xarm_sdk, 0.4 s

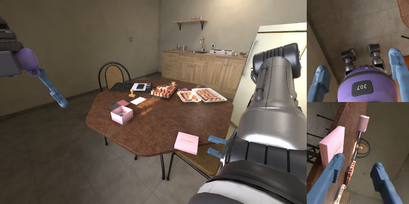R 162 -488 100, 98 3 -18, 18 0 98, 48. L 442 -51 352, 0 0 -100, 0 -100 0, 100. Camera 102 -67 493, 60 -65 -48, -74 -68 0
right.set_servo_cartesian([161.9, -488.5, 99.7, 100.1, -0.2, 91.7])
right.set_gripper_position(408)
left.set_servo_cartesian([442.5, -50.7, 351.7, 180.0, 0.0, 0.1])
left.set_gripper_position(850)

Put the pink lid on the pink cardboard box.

right.set_servo_cartesian([167.8, -489.2, 75.1, 100.1, -0.1, 91.8])
right.set_gripper_position(434)
